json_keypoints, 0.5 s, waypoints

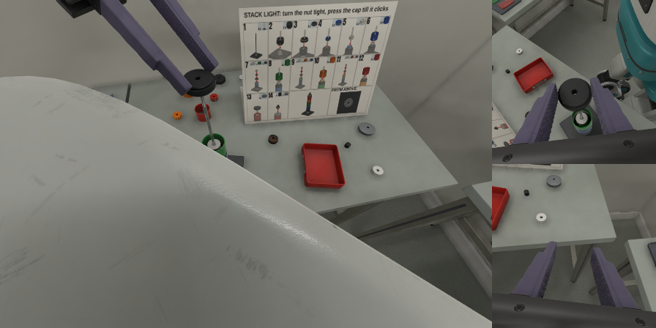R 450 -292 167, 60 38 -70, 53 -85 0, 50. L 283 237 314, 3 -73 -68, -100 -4 0, 48. Base. Head 35 60. Camera 124 38 479, 41 29 -87, 57 -82 0
{"right": {"points": [377.6, -337.0, 251.0, 431.4, -261.8, 166.9, 468.6, -321.6, 166.7]}, "left": {"points": [279.1, 324.2, 396.1, 248.7, 235.4, 314.1, 316.3, 238.0, 314.0]}, "base": [0.0, 0.0, 0.000], "head": [0.612, 1.049]}

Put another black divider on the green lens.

{"right": {"points": [377.7, -337.1, 251.0, 431.5, -261.9, 166.8, 468.7, -321.6, 166.7]}, "left": {"points": [279.6, 323.8, 387.8, 251.0, 234.9, 305.8, 314.9, 237.5, 305.8]}}
